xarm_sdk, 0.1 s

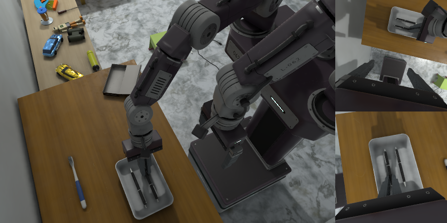R 549 31 779, 12 29 -95, 99 -1 12, 8. L 367 111 968, 0 0 -100, 0 -100 0, 110. Camera 605 312 1598, -23 -47 -85, -90 43 0
right.set_servo_cartesian([548.7, 31.0, 779.2, 172.8, -16.8, 91.7])
right.set_gripper_position(64)
left.set_servo_cartesian([367.1, 111.0, 967.6, 180.0, 0.1, 0.0])
left.set_gripper_position(850)

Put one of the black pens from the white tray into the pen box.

right.set_servo_cartesian([548.8, 31.7, 789.2, 172.8, -16.8, 91.7])
right.set_gripper_position(60)
left.set_servo_cartesian([367.1, 111.0, 967.6, 180.0, 0.0, 0.0])
